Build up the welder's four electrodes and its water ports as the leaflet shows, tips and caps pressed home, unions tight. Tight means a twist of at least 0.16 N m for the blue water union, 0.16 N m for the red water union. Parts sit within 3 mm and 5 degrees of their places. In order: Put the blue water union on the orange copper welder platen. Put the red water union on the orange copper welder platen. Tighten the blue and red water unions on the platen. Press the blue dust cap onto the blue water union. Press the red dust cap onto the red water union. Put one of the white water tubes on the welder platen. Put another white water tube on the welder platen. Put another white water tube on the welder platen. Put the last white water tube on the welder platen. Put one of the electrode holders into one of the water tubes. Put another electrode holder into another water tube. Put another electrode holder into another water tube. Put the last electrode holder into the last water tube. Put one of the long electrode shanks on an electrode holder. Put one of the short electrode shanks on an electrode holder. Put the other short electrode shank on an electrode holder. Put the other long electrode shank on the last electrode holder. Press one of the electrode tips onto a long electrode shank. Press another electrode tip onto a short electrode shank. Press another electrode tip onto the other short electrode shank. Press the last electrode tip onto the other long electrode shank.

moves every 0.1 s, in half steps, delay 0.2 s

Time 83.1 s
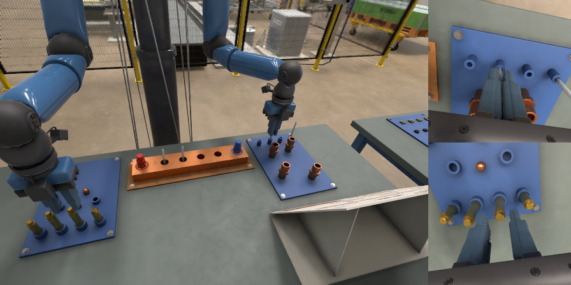C540 R416610322500600500597500526028e401550400 L555620411500600500597500526005e498561468

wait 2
L500478500
L500456500
L497446500
L486446498
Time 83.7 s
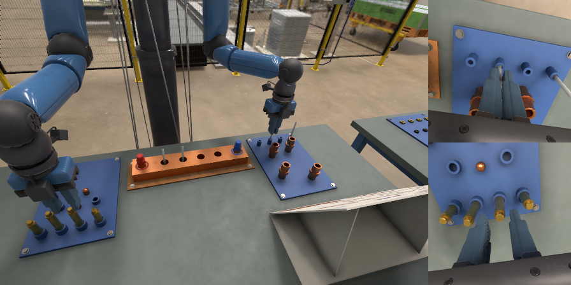C540 R416610322500600500597500526028e401550400 L555615411500600500597500526005e498561468

L457462491
L428482484
L409496481
L401504477
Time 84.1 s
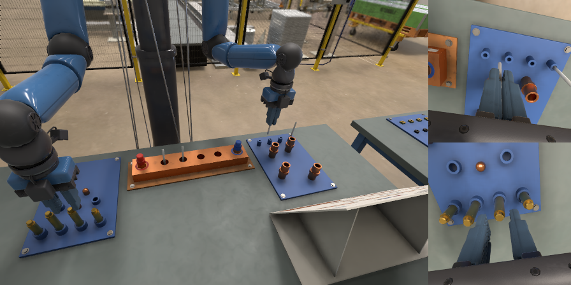C540 R416610322500600500597500526028e401550400 L546607409500600500597500526005e496561471

L398508469
L399508463
L403506458
L405508452
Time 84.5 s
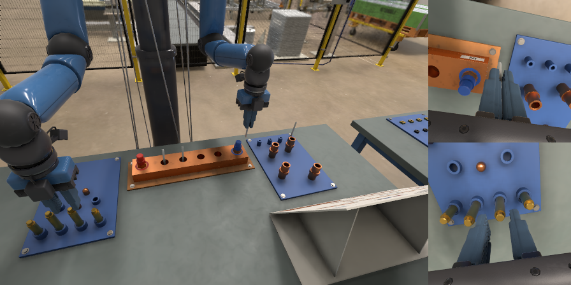C540 R416610322500600500597500526028e401550400 L523608403501600500597499526005e494561476

L406508446
L409506444
L414506443
L421506446
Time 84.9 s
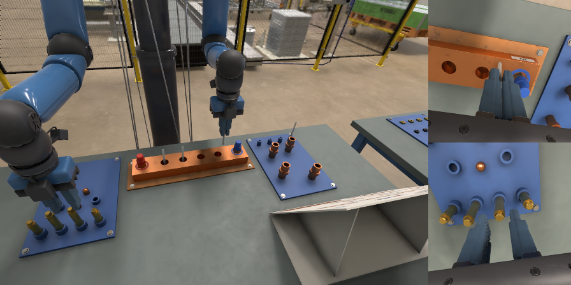C540 R416610322500600500597500526028e401550400 L503610391501600500597499526005e497561470

L441506458
L463504472
L481500487
hold
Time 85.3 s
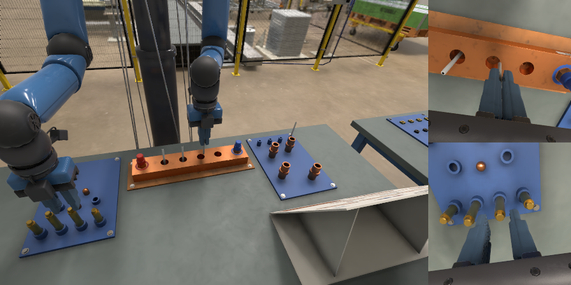C540 R416610322500600500597500526028e401550400 L490611382500600500597500526005e496561461

hold
hold
L500512500
L500524500
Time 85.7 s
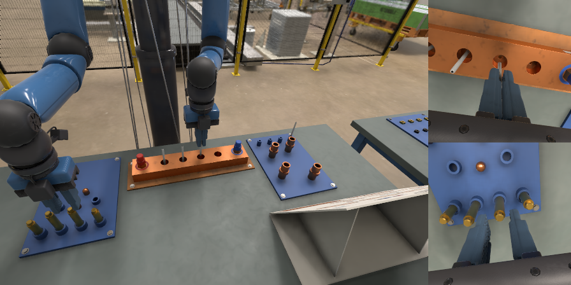C540 R416610322500600500597500526028e401550400 L489611382500600500597500526005e496561461

L500530500
L501532502
L501526502
L500518500
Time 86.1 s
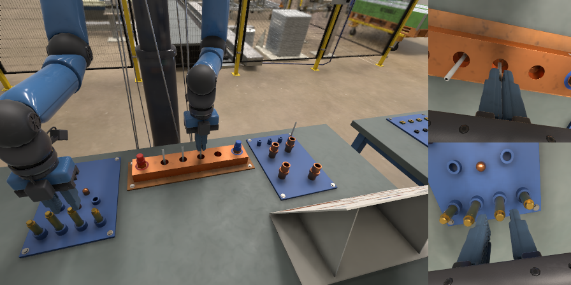C540 R416610322500600500597500526028e401550400 L489617382500600500597500526005e496561461

L500514500
L500512500
hold
L500502500
